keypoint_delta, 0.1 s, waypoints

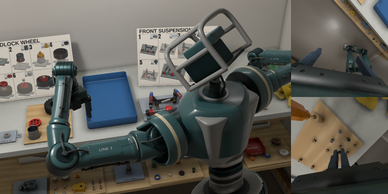R 467 1156 1630, 0 100 0, 84 0 -54, 9. L -283 905 1139, 0 100 0, 79 0 62, 110. Base. Camera 1213, -2 58 81, 100 3 0

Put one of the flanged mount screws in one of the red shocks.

R443470493508500494492500505 L501500500 B500500500
